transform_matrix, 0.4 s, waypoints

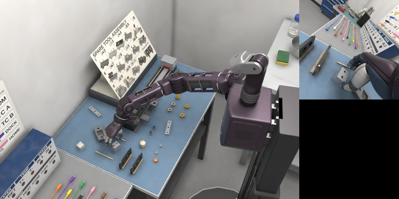R 597 -13 923, -1 0 -100, 56 83 -1, 46, tips 12 10 104, 17 69 105, 3 69 105, -10 70 102, -24 71 91. Base. Camera 199 943 2391, 15 -64 -75, -98 -21 -2
matrix: -0.827 0.562 -0.008 0.597 0.562 0.827 -0.001 -0.013 0.006 -0.006 -1.000 0.923; gripper: 0.046; thumb: 0.012 0.010 0.104; index: 0.017 0.069 0.105; middle: 0.003 0.069 0.105; ring: -0.010 0.070 0.102; little: -0.024 0.071 0.091
base: 0.000 0.000 0.000

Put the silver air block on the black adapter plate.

matrix: -0.820 0.572 -0.002 0.598 0.572 0.820 0.000 -0.007 0.001 -0.001 -1.000 0.918; gripper: 0.047; thumb: 0.013 0.010 0.104; index: 0.017 0.070 0.105; little: -0.023 0.071 0.091
